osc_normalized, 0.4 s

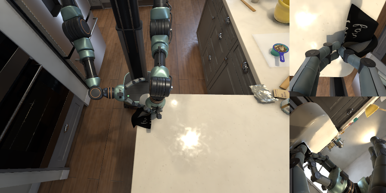R 512 149 975, -18 95 -27, -76 4 64, 126, tips 0 -75 145, 12 74 147, -12 74 147. L 608 213 952, 1 -14 -99, 17 -98 14, 0, tips 0 9 145, 12 -2 148, -12 -4 146. Camera 859 242 1586, -47 -11 -88, -6 99 -9

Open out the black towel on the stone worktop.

[0.000, 0.000, 0.000, 0.000, 0.000, 0.000, -1.00, 0.000, 0.000, 0.000, 0.000, 0.000, 0.000, 0.000, 0.000, 0.000, 0.067, -0.063, -0.004, -0.007, -0.025, 0.083, 1.00, 0.000, 0.000, 0.000, 0.000, 0.000, 0.000, 0.000, 0.000, 0.000]
